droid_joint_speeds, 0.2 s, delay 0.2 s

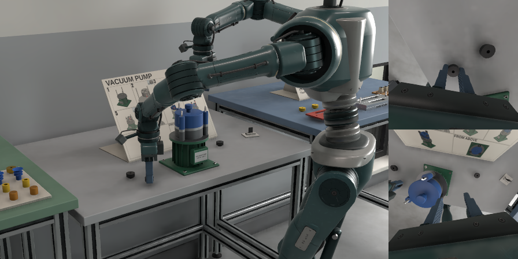R joints 104 22 -104 98 -78 80 77, 438 -49 243, 0 -1 -100, -6 -100 1, 50. L joints 79 39 -111 81 -95 62 75, 495 238 23, -1 1 -100, 50 -87 -1, 25. Torso joints 459. Base. Camera -211 1540 655, 37 -87 -31, -92 -39 0

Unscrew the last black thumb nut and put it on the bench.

[0.03, -0.48, 0.06, -0.49, 0.14, 0.07, 0.67, 0.55, 0.00, 0.00, 0.00, 0.00, 0.00, 0.00, 0.01, 0.58, 0.000, 0.000, 0.000, 0.00]
